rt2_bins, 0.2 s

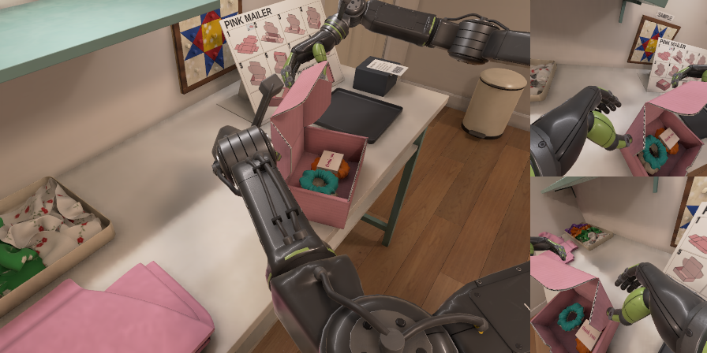R 610 -185 179, -32 65 -69, 92 39 -6, 45, tips 15 17 124, 21 76 125, 4 77 125, -13 78 122, -28 79 109. L 570 102 178, -12 -75 -66, -99 10 6, 58, tips 15 -10 125, 21 -84 126, 4 -83 125, -12 -84 121, -27 -86 110. Base. Camera 274 599 596, 38 -67 -64, -87 -50 0

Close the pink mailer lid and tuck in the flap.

0 121 132 128 128 128 128 161 128 131 128 128 126 128 128 127 129 128 126 128 128 126 128 123 123 129 128 128 128 122 128 127 128 128 130 128 128 129 128 128 130 128 128 130 128 128 128 128
